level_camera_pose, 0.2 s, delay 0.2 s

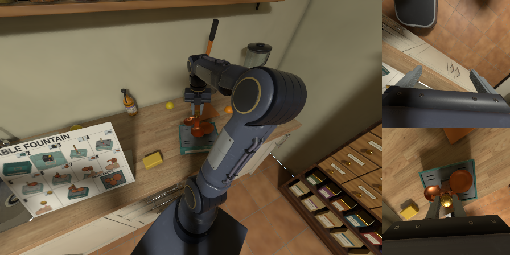R 28 426 485, 0 100 0, 100 0 -3, 27. L -574 426 -154, 0 100 0, -59 0 -81, 110. Base. Head -54 48. Camera 639, 0 74 67, 100 0 0
R507606371500600500600500497027 L356606212500600500441500419110 B500500500 E500500

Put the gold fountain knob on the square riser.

R507607371500600501600500497000
